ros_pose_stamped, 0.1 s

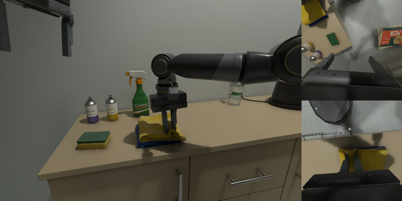R 507 -162 50, -5 -5 -100, 72 69 -7, 15. L 668 102 311, 10 12 -99, -21 97 9, 110. Camera 299 244 286, 55 -79 -29, -83 -56 -4
right_pose: {position: {x: 0.5075, y: -0.1621, z: 0.0504}, orientation: {x: -0.393, y: -0.919, z: 0.031, w: 0.013}}
right_gripper: {position: 0.0154}
left_pose: {position: {x: 0.6676, y: 0.1025, z: 0.3109}, orientation: {x: -0.102, y: 0.992, z: 0.052, w: 0.057}}
left_gripper: {position: 0.1100}

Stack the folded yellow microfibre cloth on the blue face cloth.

right_pose: {position: {x: 0.5115, y: -0.1597, z: 0.0612}, orientation: {x: -0.391, y: -0.915, z: 0.089, w: 0.036}}
right_gripper: {position: 0.0126}
left_pose: {position: {x: 0.6673, y: 0.1024, z: 0.3111}, orientation: {x: -0.102, y: 0.992, z: 0.052, w: 0.057}}
